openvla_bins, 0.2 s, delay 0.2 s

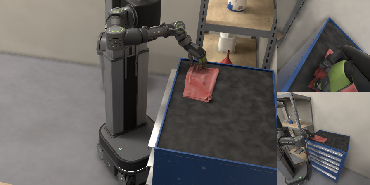R 288 -139 1919, 2 82 57, 94 17 -29, 30, tips 16 26 114, 25 71 114, 7 73 114, -11 74 112, -28 76 98. Camera 1976, 2 -81 -58

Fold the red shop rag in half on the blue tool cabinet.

130 129 127 128 128 128 48 128 129 128 128 126 128 128 126 128 128 125 128 128 129 128
